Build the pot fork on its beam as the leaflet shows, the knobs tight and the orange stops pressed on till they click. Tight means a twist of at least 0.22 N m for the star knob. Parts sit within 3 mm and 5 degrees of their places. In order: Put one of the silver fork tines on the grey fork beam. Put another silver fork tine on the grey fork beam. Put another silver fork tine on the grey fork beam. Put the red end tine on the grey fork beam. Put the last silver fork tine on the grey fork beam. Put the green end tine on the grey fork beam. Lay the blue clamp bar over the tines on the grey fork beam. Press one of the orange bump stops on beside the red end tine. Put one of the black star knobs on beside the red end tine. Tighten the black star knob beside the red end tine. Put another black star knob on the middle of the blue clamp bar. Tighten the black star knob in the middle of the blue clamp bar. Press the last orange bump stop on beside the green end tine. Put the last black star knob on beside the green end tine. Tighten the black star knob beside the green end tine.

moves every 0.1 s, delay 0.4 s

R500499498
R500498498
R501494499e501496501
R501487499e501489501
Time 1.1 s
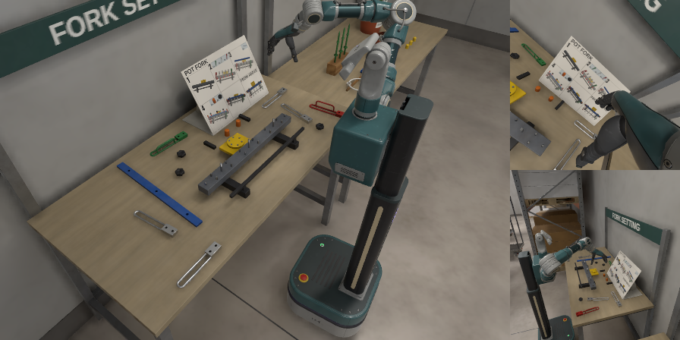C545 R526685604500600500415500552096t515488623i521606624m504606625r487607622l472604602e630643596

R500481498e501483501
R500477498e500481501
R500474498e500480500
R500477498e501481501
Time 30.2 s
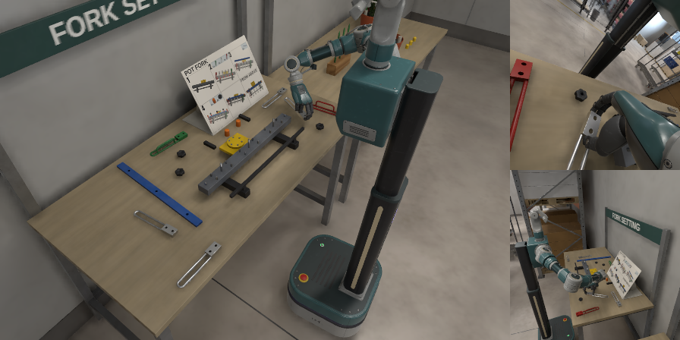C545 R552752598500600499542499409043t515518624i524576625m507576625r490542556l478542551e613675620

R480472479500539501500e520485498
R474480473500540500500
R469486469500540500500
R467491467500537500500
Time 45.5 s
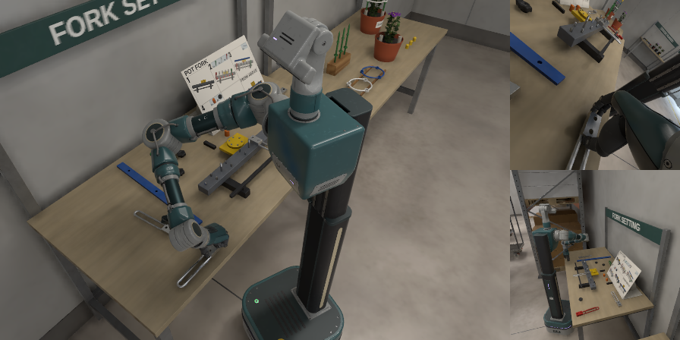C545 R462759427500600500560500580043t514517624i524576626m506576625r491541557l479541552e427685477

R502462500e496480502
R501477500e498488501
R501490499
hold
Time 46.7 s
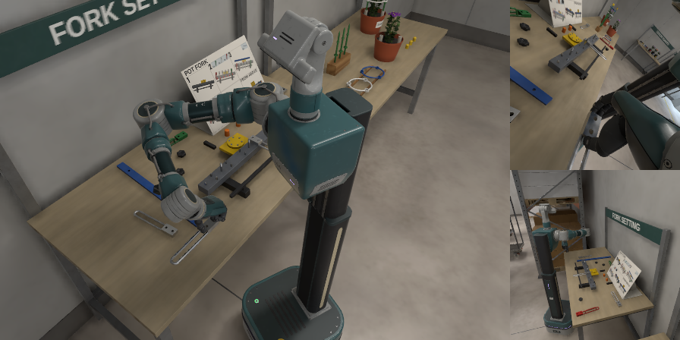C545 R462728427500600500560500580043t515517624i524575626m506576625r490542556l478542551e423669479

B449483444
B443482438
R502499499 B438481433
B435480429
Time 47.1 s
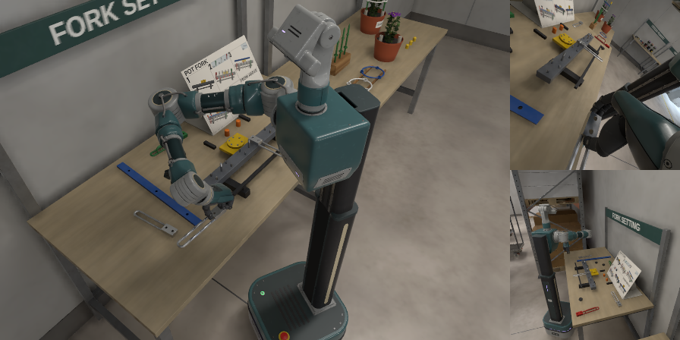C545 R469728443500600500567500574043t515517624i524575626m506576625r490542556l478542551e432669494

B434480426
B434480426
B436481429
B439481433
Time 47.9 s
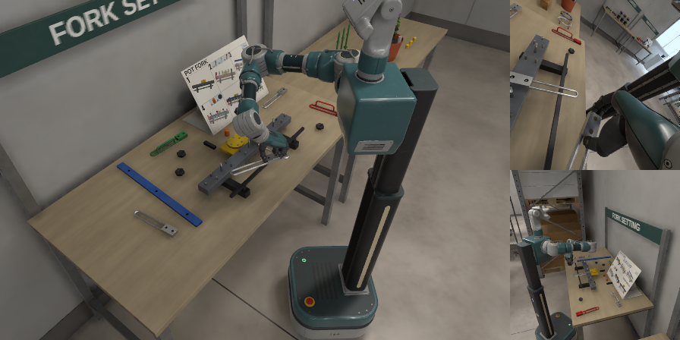C545 R516728504500600500591500542043t515517624i524575626m506576625r490542556l478542551e500669564

B477492474
B487495485
hold
hold
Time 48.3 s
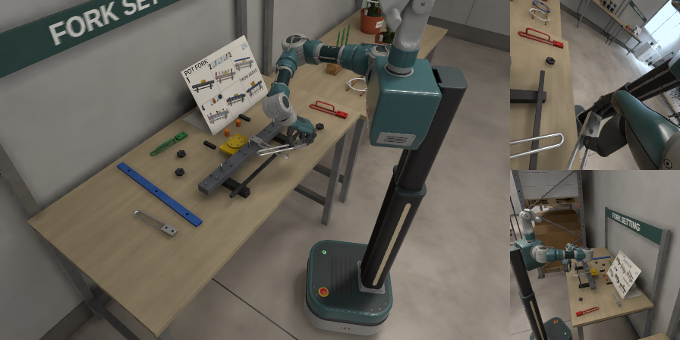C545 R541727521500600500596500527043t515517624i524575626m506576625r490542556l478542551e536669584

hold
hold
hold
hold
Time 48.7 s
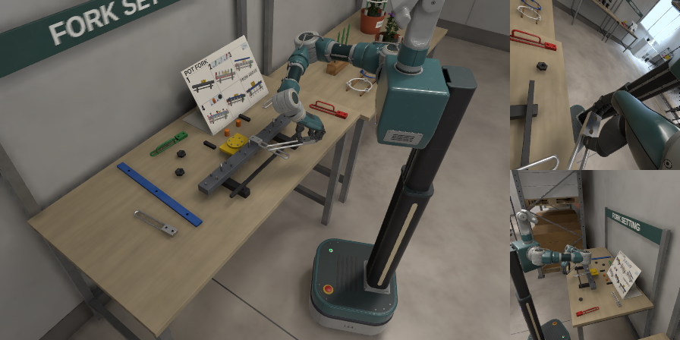C545 R547728525500600500597500524043t515517624i524575626m506576625r490542556l478542551e548669589

hold
hold
R495500498500509500500
R489501497500518500500
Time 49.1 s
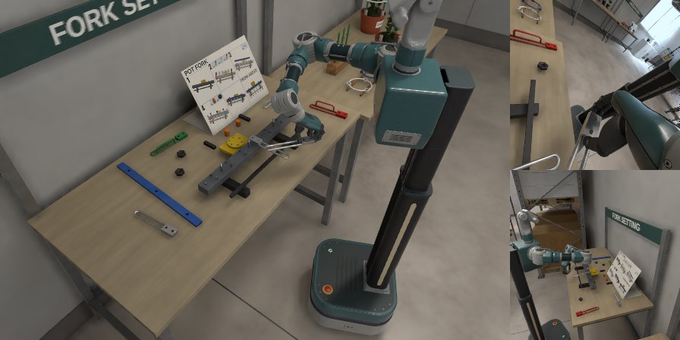C545 R546728525500600500597500524043t515517624i524575626m506576625r490542556l478542551e548669590

R482502497500528500500
R477502496500534501500
R475502496500538501500e512500513
R475502496500539501500e513501513
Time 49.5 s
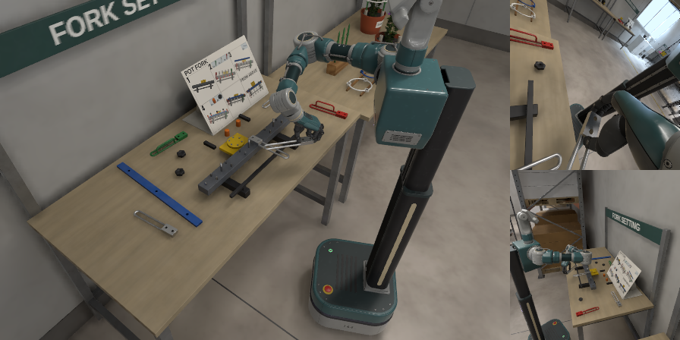C545 R545728525500600500599500515043t515517624i524575626m506576625r490542556l478542551e548669590

R475501495500539500500t506546482i497475493m500477492e513503512
R475502495499538501500e513502512
R475502495499538501500e513500512
R475502496500538501500
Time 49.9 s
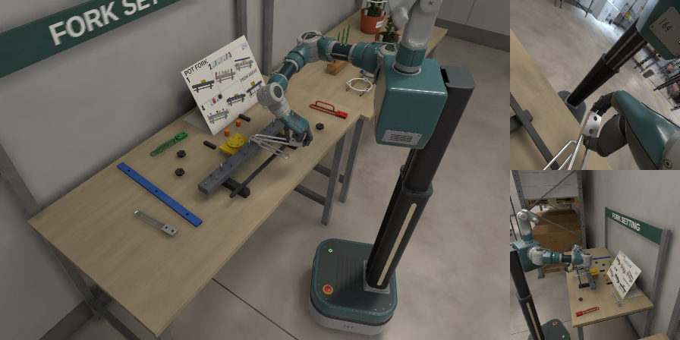C545 R534729523500600501591500459043t515517624i524575626m506576625r490542556l478542551e554671595

R475502496500539501500
R476503495500539501500
R476502494500539501500e510499508
R476502494500539501500e508496507
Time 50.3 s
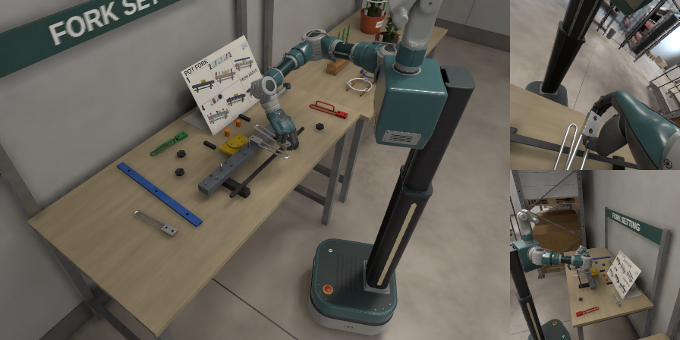C545 R524730522500600500561500421043t515517624i524576626m507576625r490542556l478542551e557671599

R475502495500538501500e505494505
R476502495500538501500e502493503
R475501495500539502500
R476501494500539502500
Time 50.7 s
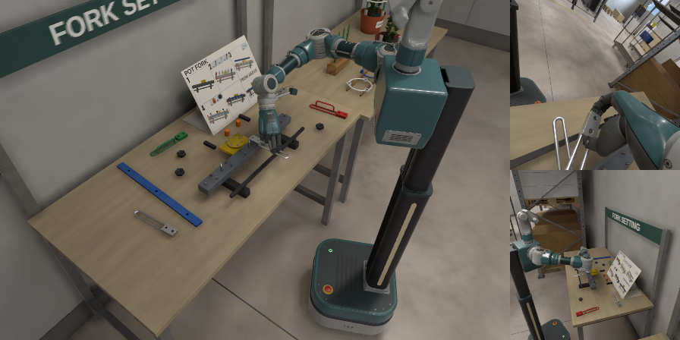C545 R513731521501600500508500400043t515517624i524576626m507576625r490542556l478542551e562672602

R476501494501538501500
R476502494501538501500
R475503494501539501500
R475502494500539501500
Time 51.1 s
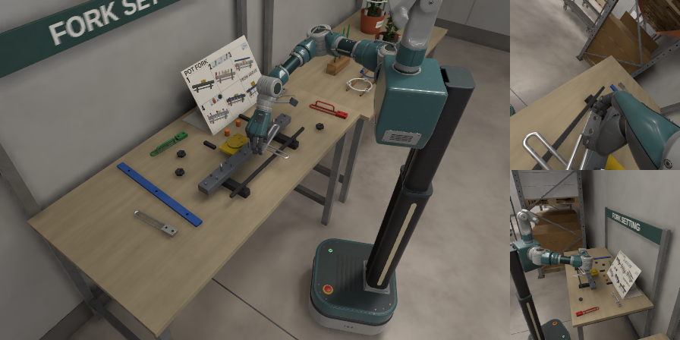C545 R502732519500600500453500412043t515517624i524576626m507576625r490542556l478542551e563669603

R475502494501539501500
R475502494501539501500
R475502494501539501500e475512467
R476503495501539501500e474509463
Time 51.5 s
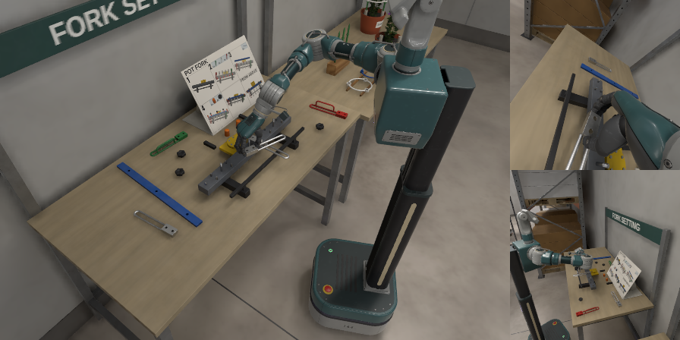C545 R491734518501600500413501451043t515517624i524576626m507576625r490542556l478542551e558672599

R477504495502539501500e475509460
R479505495502538500500e478511458
R484506496501532500500e482509462
R490507497501525500500
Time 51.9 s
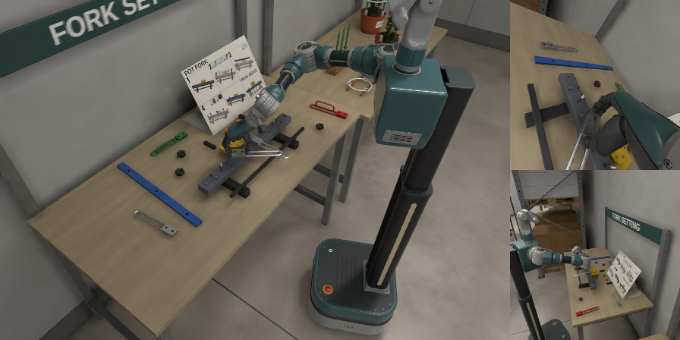C545 R480735516501600500400501505043t515517624i524576626m507576625r490542556l478542551e549678588

R495509498501515501500
R499510498501507501500
R501507499501502500500
hold
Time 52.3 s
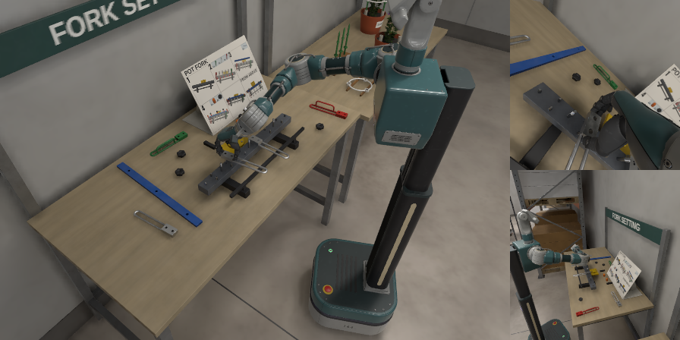C545 R472738515501600500415501553043t515517624i524576626m507576625r490542556l478542551e540682572

hold
R501499499
hold
R503501499500499500500
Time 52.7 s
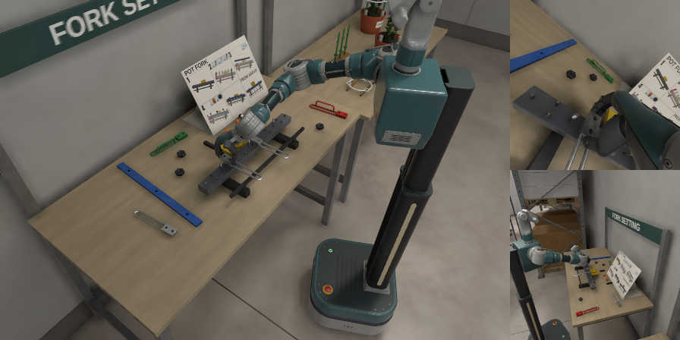C545 R471741515500600501421500561043t515517624i524576626m507576625r490542556l478542551e539685567

R505503498
R504506498499499500500
R502508498
R501510499
R501509498
R501505498
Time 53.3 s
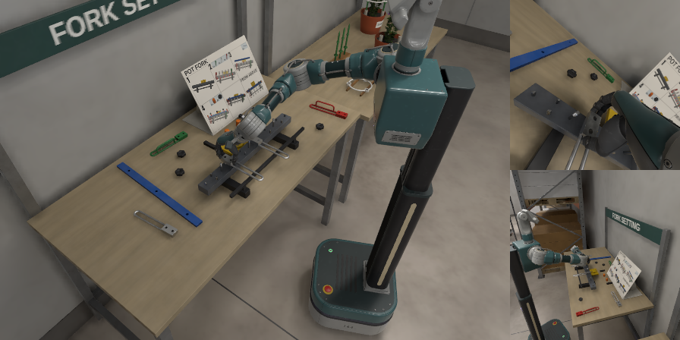C545 R472742515500600501420500561043t515517624i524576626m507576625r490542556l478542551e539685567

hold
hold
Rt502525494i499487498m500488497
Rt499500500i500499500m500499500
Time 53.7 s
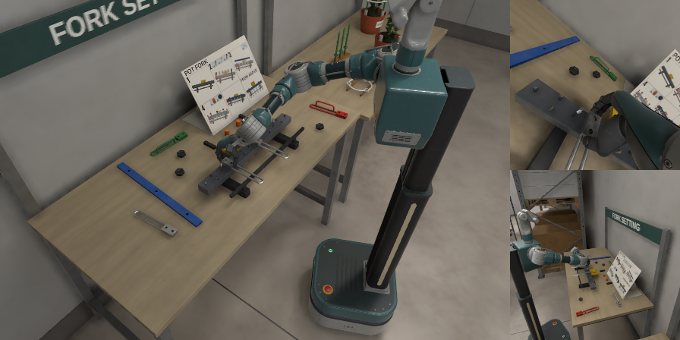C545 R472746514500600500420500560043t515517624i524576626m507576625r490542556l478542551e540687567

Rt500499500i500501500m500501500
R501500499t500499500i500502500m500501500
Rt500499500i500502500m500502500
Rt500498500i500502500m500502500
Rt500492500i500507500m500508500r500500503l501498502
Rt500491500i500510500m499511500r500499504l500499503
Rt500494500i500507500m499507500r500497504l501498506
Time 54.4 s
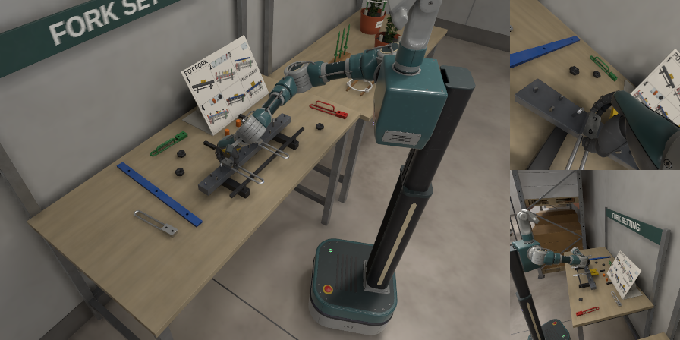C545 R472746514500600500420500560048t515514625i524578626m507578626r490542556l478542551e540688567

Rt500498500i500502500m499502500r500499505l500499504
Rt500501500
Rr500500504l500500502
Rr500500502
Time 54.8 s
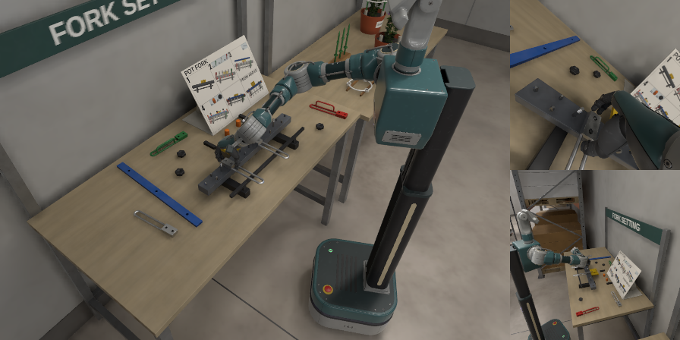C545 R472747514500600500420500560065t515507625i524586626m507587626r490542559l478541553e540688567

Rr500500502l500500502
hold
R501493499501501500500r500500501
R501482499501503500500
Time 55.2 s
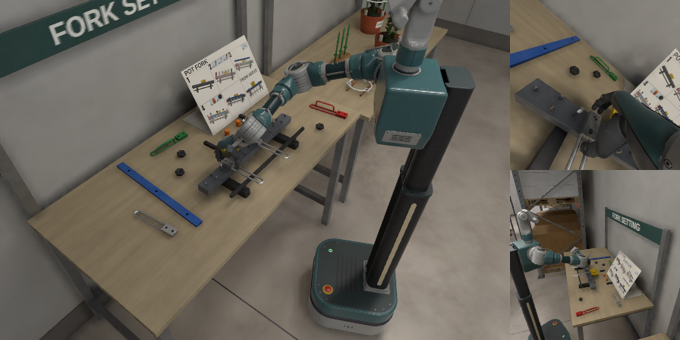C545 R472747514500600500420500560065t515507625i524587626m506587626r490540564l478540557e540688567

R501469501500506500500l501499501e494484501
R503458506500510500500
R506456516500513500500
R512465527500514500500
R518479539500516500500
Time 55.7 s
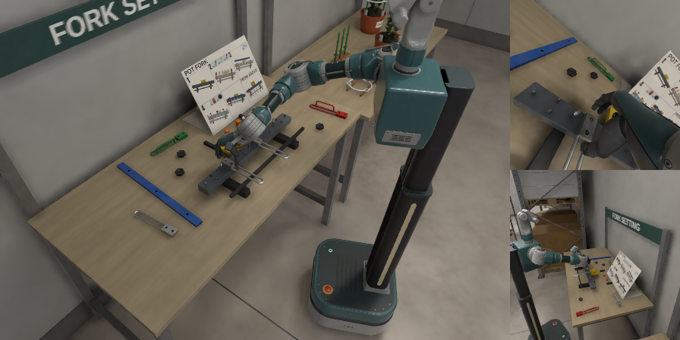C545 R472742514500600501422500563065t515507625i524587626m506587626r490540566l478540559e540686567

R522494548500517499500e517500531
R524504554500517499500e522502535
R524509556501516500500e526504536
R524511556501516500500e529506534
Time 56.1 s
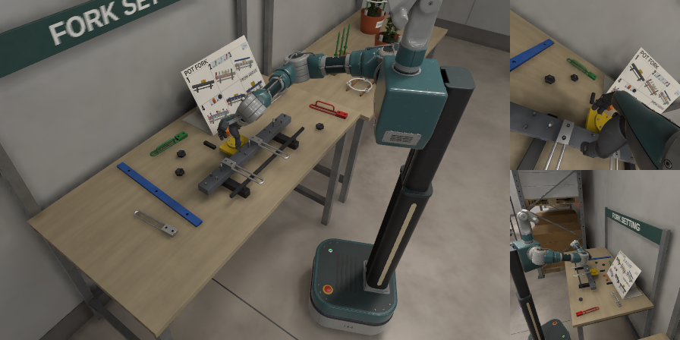C545 R475726523500600500435500576065t515507625i524587626m506587626r490540566l479539560e539680571

R524511555500516499500e530504532
R525511555500516499500e532502531
R525511555500516500500e532500529
R525511555501516500500e532499526
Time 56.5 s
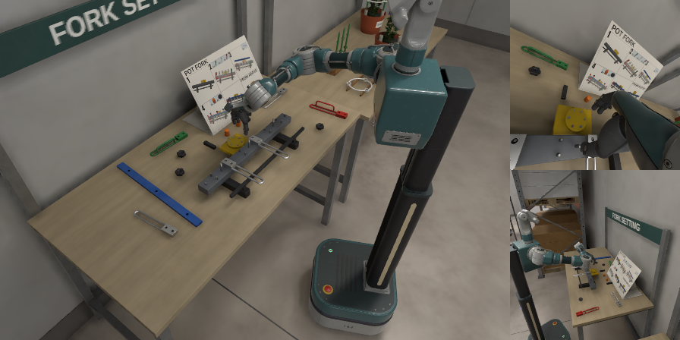C545 R485728547500600500456500590065t515507625i524587626m506587626r490540566l479539560e548680586

R524510556501516500500e532499523
R524510556500516500500e532497521
R524511555500516500500e531496519
R524511555500516500500e530495517
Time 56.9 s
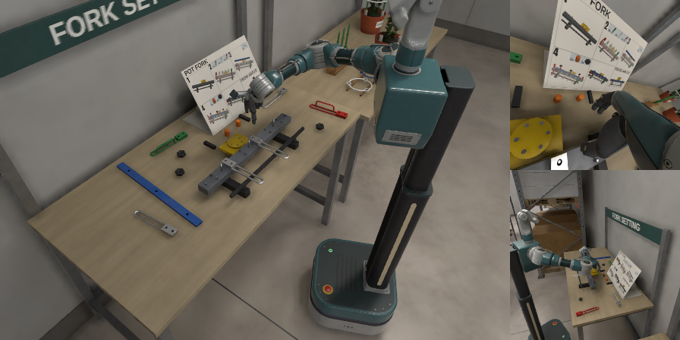C545 R495732571500600499478501598065t515507625i524587626m506587626r490540566l479539560e562681599

R525512556501516500500
R525511557501516500500
R524511555500516500500
R523510554500516500500
